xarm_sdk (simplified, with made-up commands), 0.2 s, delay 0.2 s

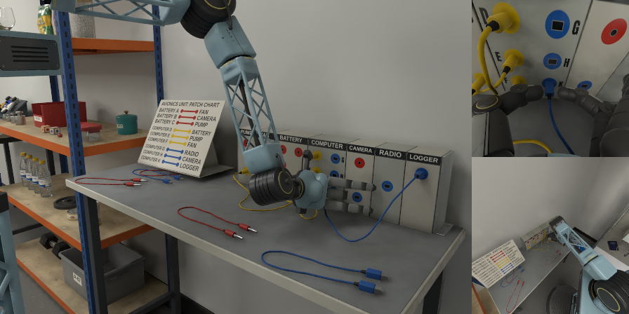R 580 -646 58, 86 -42 -29, -43 -90 6, 22, tips 0 -23 157, 30 122 159, 0 22 160, -30 123 158. Base. Camera -470 -712 412, 92 31 -24, 32 -95 -1
arm.set_servo_cartesian([580.3, -646.2, 57.9, 168.7, -73.1, -14.5])
arm.set_gripper_position(123)
arm.move_thumb(0.0, -23.4, 157.4)
arm.move_index(30.3, 122.2, 158.9)
arm.move_middle(0.0, 22.0, 159.9)
arm.move_ring(-30.3, 123.0, 157.8)
base.move(0.0, 0.0, 0.0)

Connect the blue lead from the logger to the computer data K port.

arm.set_servo_cartesian([564.1, -638.6, 71.3, 172.7, -65.7, -18.5])
arm.set_gripper_position(130)
arm.move_thumb(0.0, -25.7, 157.7)
arm.move_index(30.3, 124.9, 156.4)
arm.move_middle(0.0, 21.0, 159.8)
arm.move_ring(-30.3, 124.3, 156.5)
base.move(0.1, 0.0, 0.0)
